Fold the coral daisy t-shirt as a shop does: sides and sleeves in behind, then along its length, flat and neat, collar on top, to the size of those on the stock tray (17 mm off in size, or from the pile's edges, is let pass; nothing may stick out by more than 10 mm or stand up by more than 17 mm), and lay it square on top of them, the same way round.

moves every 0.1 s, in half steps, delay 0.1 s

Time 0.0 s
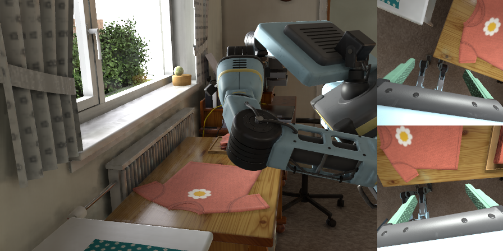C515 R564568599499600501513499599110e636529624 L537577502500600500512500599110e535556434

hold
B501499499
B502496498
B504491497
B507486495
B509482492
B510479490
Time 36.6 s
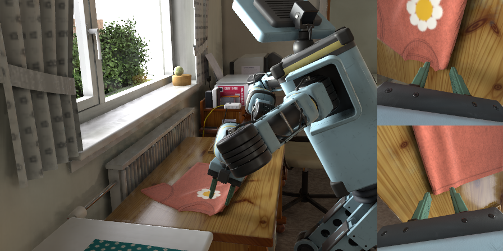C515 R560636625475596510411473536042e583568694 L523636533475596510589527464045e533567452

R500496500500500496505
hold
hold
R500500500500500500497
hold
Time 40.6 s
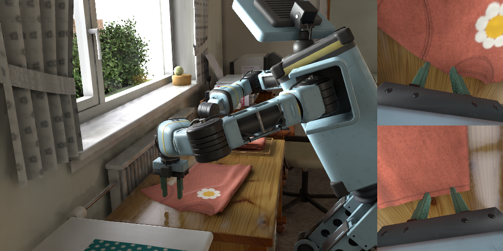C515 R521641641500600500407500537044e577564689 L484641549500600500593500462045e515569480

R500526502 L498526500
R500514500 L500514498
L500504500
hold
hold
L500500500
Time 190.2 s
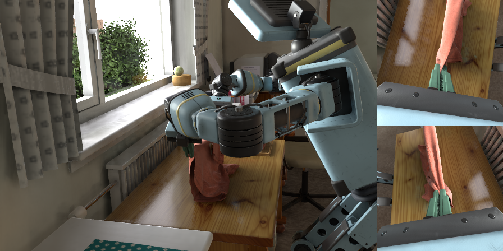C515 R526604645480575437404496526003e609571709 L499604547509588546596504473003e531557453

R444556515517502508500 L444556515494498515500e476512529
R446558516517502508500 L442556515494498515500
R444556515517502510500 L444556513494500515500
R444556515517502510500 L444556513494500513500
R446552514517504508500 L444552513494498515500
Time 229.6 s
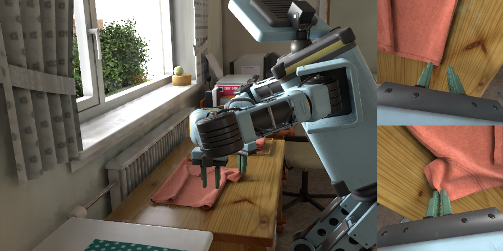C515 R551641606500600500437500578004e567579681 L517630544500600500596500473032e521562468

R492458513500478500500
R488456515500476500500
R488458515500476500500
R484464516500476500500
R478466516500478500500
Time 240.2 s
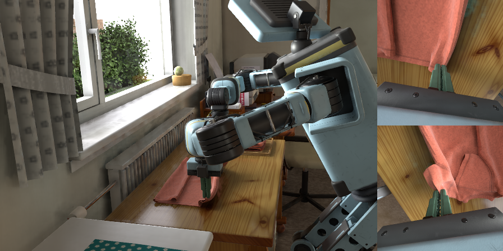C515 R532620615507600498406508533004e564562685 L513638545503600499596496473002e521567470

R465502506497488492500 L475484507496500483500
R479500506499492494500 L485490504499500490500
R494500501 L496496502
hold
R500500500
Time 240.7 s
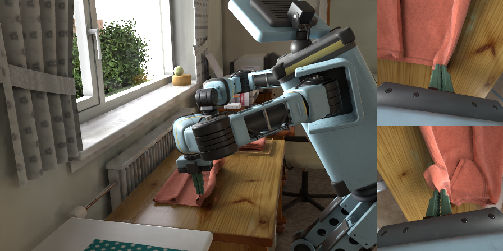C515 R526621616513599497404514526004e562562682 L508636546514599497595486473002e518566475

hold
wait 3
R473510505497492492500 L486502502497500494500
R447518508496484485500 L473502505494500485500
R435524508496482481500 L467504508494500481500
R437524509498482484500 L469504506494500483500
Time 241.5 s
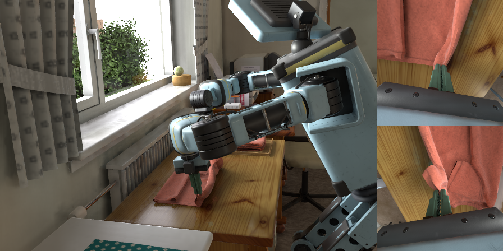C515 R521623617519598496404520520004e559564678 L506636547518598495595481474002e517566478

R447526508498482484500e467504440 L475506505494500483500
R455528507500482484500 L477508505494500483500
R455530507500484482500 L477510505494500483500
R459534505500484482500 L479512504496500483500
R467530504500486486500 L484512502496500485500
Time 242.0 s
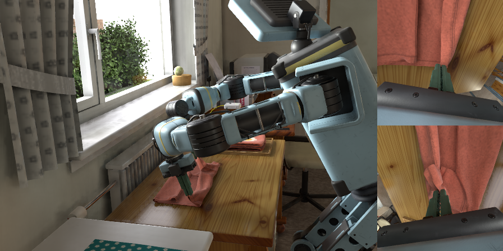C515 R506630620536593498407537505004e551566661 L499638548534593490590464475002e514568488

R473526503501488492500 L488510503496500485500
R477524503501488492500 L489510505495500487500
R479524504501488492500 L490510503497500490500
R488516501 L494506501499500492500
hold
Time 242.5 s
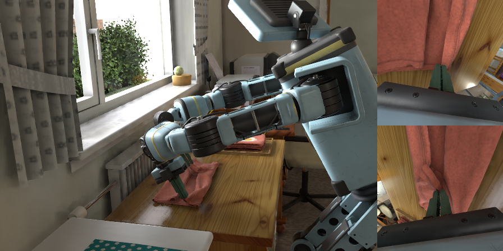C515 R500637621547588502412547494004e546570639 L495641549546588486584452477002e513571497

R500500502
hold
hold
hold
hold
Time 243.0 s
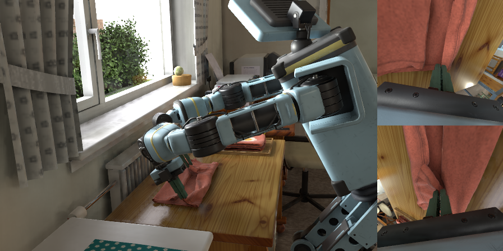C515 R499638621546588503412547493004e546570637 L495641549548587486584450477002e513572498

R500500500 L500502500
R500506500 L498506500500500498500
R498514500 L498510502498500496500
R498518500500498498500 L498512504498500496500
R498516500502498498514 L498512504498500496508
R496510500502500500508 L496510502
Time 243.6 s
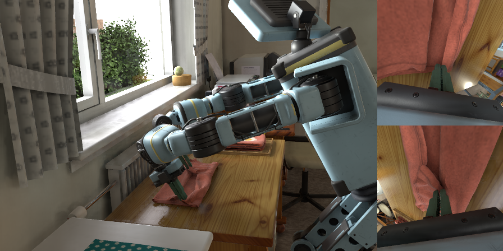C515 R499640621547588503412547493004e546572633 L494643550550586486583448477002e513573500

R494504499500500502518 L494504501500500500517
R492498499 L490498501
R490494499500500504520e498496500 L488496503500500500511e495490509
R490492499 L490494503
R490494503500500504500 L492496503
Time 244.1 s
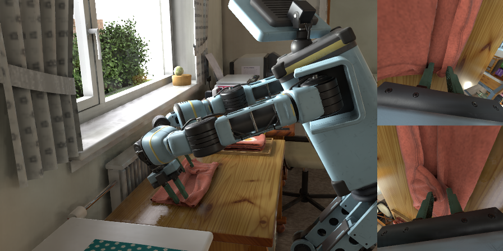C515 R497641620546589504411546493034e546572627 L492643550551585486582447478032e513573503

L494496501
hold
R500500500
hold
hold
R494496499501502508500 L498492502502500504500
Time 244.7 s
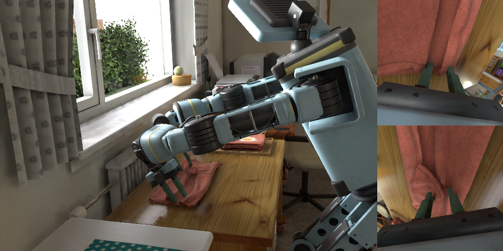C515 R496640621544590503411544493034e546571627 L491642550551585486582447478032e512572504

R490490501500504516500 L496484502503500510500
R490484503498508520505 L494480503504500515505
R494476501498512520500 L494476503506500519500
R502470504500516520500e512476586 L496470502507500523500
R503468506499518522500e516474583 L498464502507498525500
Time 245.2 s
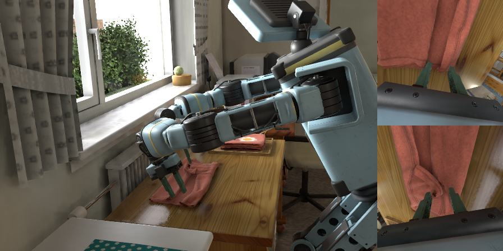C515 R494636621530595501405530499039e547569647 L490638551540591489588459476037e512569499

R507466507498520520500e518478573 L498464504507498525500
R513462510500518518500e520478567 L498460504507500525500
R521460513502516516500e524476565 L498458504507500525500
R524458515502514516500e525474561 L498454504507500523505
R524458515502514516504 L498454504505500523503
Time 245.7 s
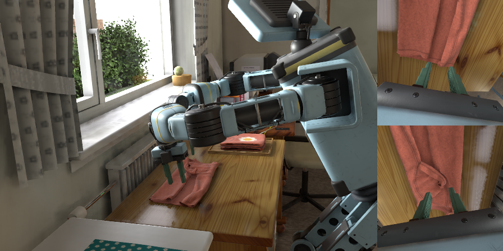C515 R497626624512599499402512516039e552562666 L489627552517599496595483474037e513561487

R524460517502516516500 L497454506505500523500
R522460515502514514497 L497456506506500521500
R515476508501508508500 L500474502505500513500
L500492500
R500502500
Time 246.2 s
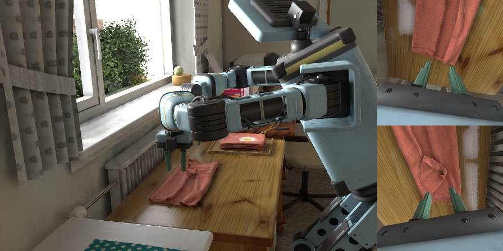C515 R503617627499600500404499526040e559556679 L489617553500600500597500474040e514556481

hold
hold
hold
hold
hold
R502512496499488506460
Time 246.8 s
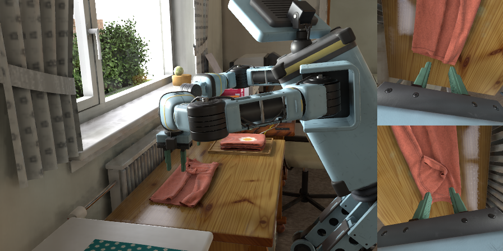C515 R502617627500600500403500526040e559556679 L489617553500600500597500474040e514556481

R507522491499474512500
R509528491498468514500
R507526491498468514500
R507528491498468514500
R507526489498468514506e514508516
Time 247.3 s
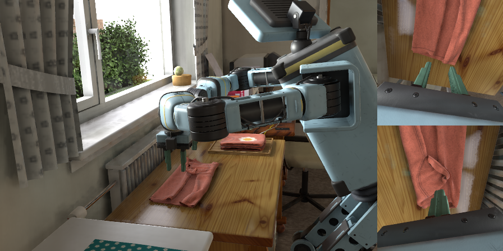C515 R504622625491600498401491505000e561559681 L489617553500600500597500474040e514556481

R507526491498468514500
R507526489498468514500
R509528489496468514500
R509528491496468514505
R509528491498468514500
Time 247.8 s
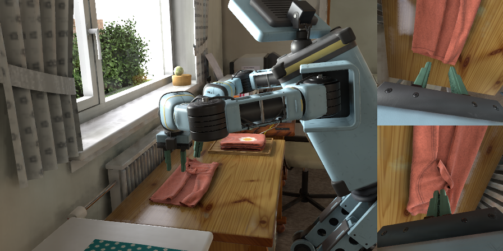C515 R506630622479597492406478476002e565563685 L489617553500600500597500474040e514556481

R507526491498470514500
R501526492499482510500
R497530496
R492530497
R495530495
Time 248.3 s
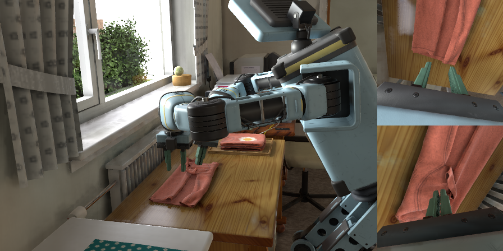C515 R507637620472595487415469458004e568568687 L489617553500600500597500474040e514556481

R495528495
R494526497500500500507e493506491
R492516497
R493504495500500500513
R495498495
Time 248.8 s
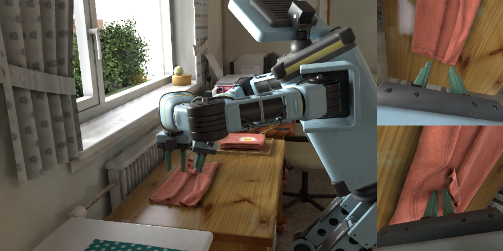C515 R505644619472595487415469458011e566570684 L489617553500600500597500474040e514556481

R494498497500500500507
R492498497
R492500497500500500508
R492498497
R494498497500500500507
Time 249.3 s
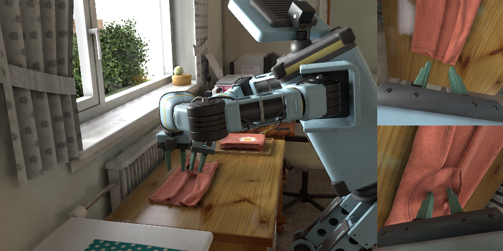C515 R503643618472595486415469458032e565570683 L489617553500600500597500474040e514556481

R492498497
R492500497500500500507
R493498495
R494500497500500500506
R492498497
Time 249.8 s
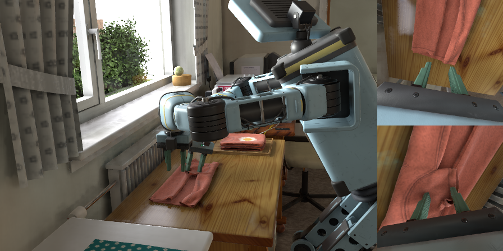C515 R501643617472595486415469458046e564570682 L489617553500600500597500474040e514556481

R494500497
hold
R498500500
hold
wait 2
R496502498503500494507
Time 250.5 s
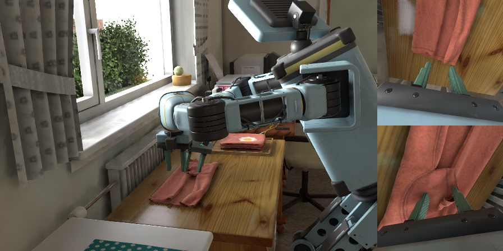C515 R500642617472595486415469458052e563570681 L489617553500600500597500474040e514556481

R493502495505500489514
R493502495505500489500
R492504497505500489507
R493502495506500487500
R493502495508500487505
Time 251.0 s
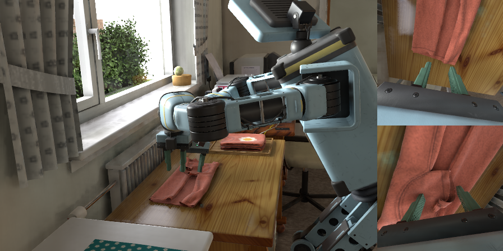C515 R499643616480598490413478457073e559569676 L489617553500600500597500474040e514556481

R492502497507500491500
R494502497505500493500
hold
hold
R500500500
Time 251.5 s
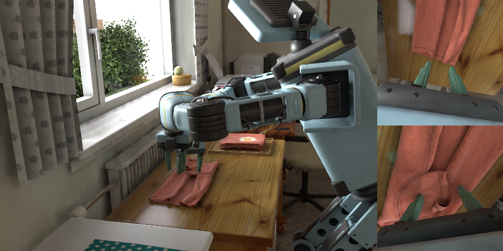C515 R497643615489599495411488456078e556569670 L489617553500600500597500474040e514556481

hold
R500498500500500500462
R500486500500504498500
R500472500502510496510
R498466500502514496500
R502468500502516496533
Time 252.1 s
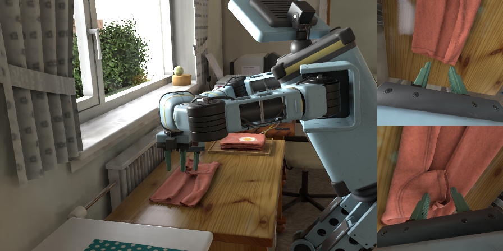C515 R497640615490599496409489459052e555567670 L489617553500600500597500474040e514556481

R513480506501524494500
R525492509501532494508e505490513
R531500512501536494500
R531500512501536494505
R531500510501538494500
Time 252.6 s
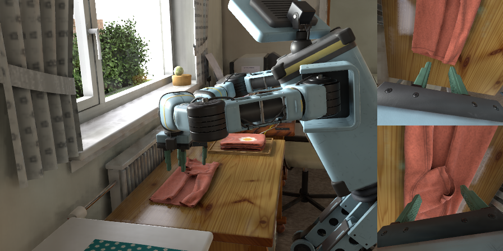C515 R501635617494600499402494482088e556564672 L489617553500600500597500474040e514556481

R531500512501538494504
R531500510501536492500
R529502510501534492500
R517510506500524496500
R506522503500512500500
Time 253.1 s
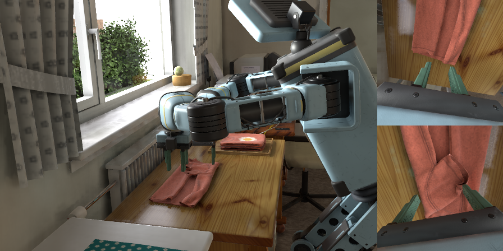C515 R510635619500600500401500516097e559566677 L489617553500600500597500474040e514556481

R500528500500506500500
R500528500500506500500
R500526500500506500500e500508496
R500526500500506500500e499506494
R500516498
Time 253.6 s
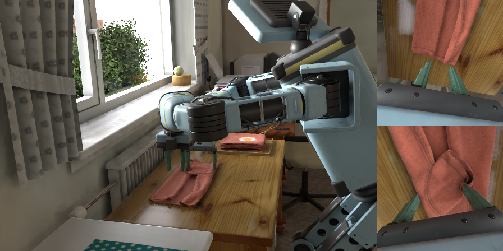C515 R510642620500600500403500525097e559569676 L489617553500600500597500474040e514556481

hold
hold
hold
R500502502
R500504502
R500506500
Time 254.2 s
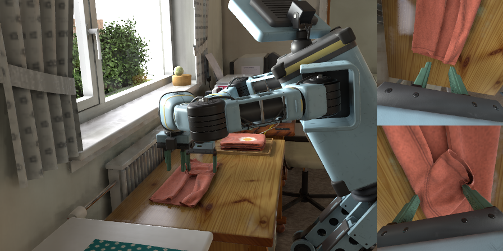C515 R510644620500600500404500526097e559569676 L489617553500600500597500474040e514556481

R500506500
R500508500
hold
R500506500
R500508500
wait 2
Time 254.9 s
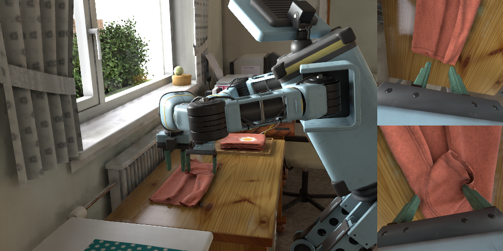C515 R510645619499600500404499526097e559570675 L489617553500600500597500474040e514556481

L497526508500500502493
L496552514500500502526
L498564518e495524522
L496562518500500500540
L496562518500500500540
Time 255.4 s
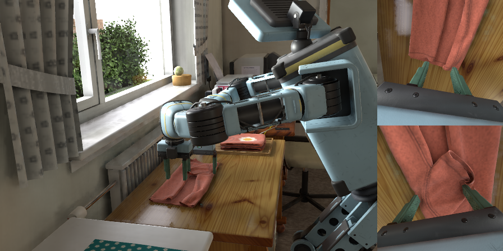C515 R510645619499600500404499527097e559570675 L488627556499600500597501474057e514560484

L498560516500502500536
L499546512
L497534508
L497528506
L499528506
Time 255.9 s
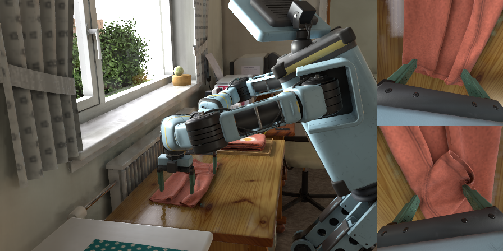C515 R510645619499600500404499527097e559570675 L488640559500600500596500473100e514567489

L500526504
L500524504
L500516504
hold
hold
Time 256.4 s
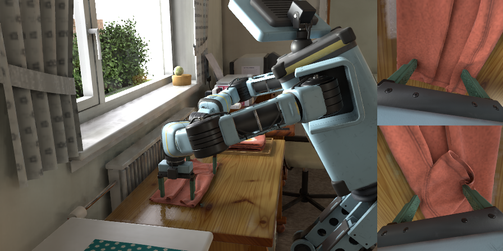C515 R510645619499600500404499527097e559570675 L488646560500600500596500473100e514570491

hold
hold
L498502500
R502504500 L498504500
hold
R500504500
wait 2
R502504500498502498500
R508502497498506496500 L496502502500504500500
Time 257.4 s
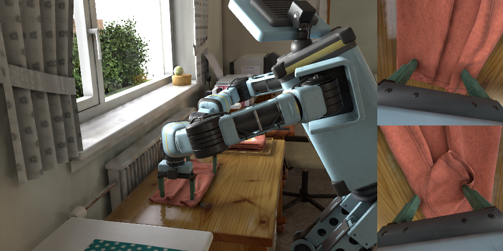C515 R510645619499600500404499526097e559570675 L488646560500600500596500473100e514570491

R513502495498510496500 L492504503500508500500
R517504492500512498500 L489504505500512500500
R519504492500514498500 L489502505500514500500
R521504490500514498500 L487502505500516502500
R522502488500516498500 L485504504500518502500
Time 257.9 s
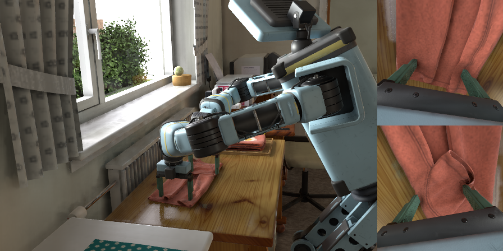C515 R513645618500600500406500535098e560571676 L486646561500600500594500465100e514570493

R524502487498518496500 L485504506500520500500
R524504487498520496500 L485502508500520500500
R526504485500522498500 L483502510500520500500
R528502483500522498500 L482504512500522500500
R528502483500522498500 L484504514500524502500
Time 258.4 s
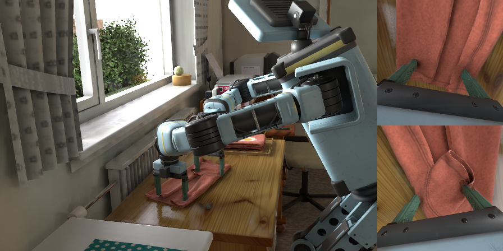C515 R519645615500600500414500551098e561572677 L482646563500600500587500450100e513570496

R526504481500524498500 L484502516500524502500
R527504479498526498500 L484504518500524500500
R527502479498526498500 L485504520500526500500
R529502479500526498500 L487504521500526500500
R522502481500520498500 L492504519502522500500
